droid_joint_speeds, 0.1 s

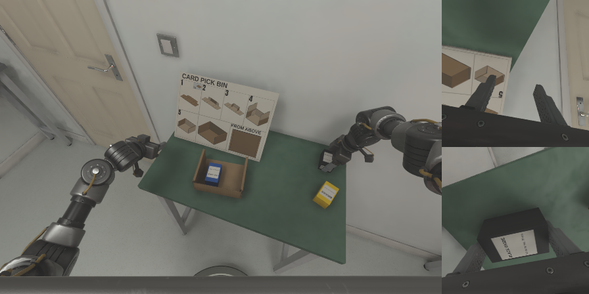R joints 66 34 -106 33 -50 23 33, 599 -459 882, 9 20 -98, -91 42 0, 85. L joints 14 23 -14 96 -26 -47 31, 627 263 977, 76 -17 -63, 29 95 9, 62. Torso joints 933. Base. Head 0 53. Camera 124 0 1620, 60 0 -80, 0 -100 0

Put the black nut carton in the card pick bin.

[0.15, 0.24, 0.16, 0.47, -0.16, -0.26, 0.05, 0.32, -0.01, 0.00, 0.00, 0.01, 0.00, 0.00, 0.00, 0.44, 0.001, 0.000, 0.000, 0.00, 0.00, 0.00]
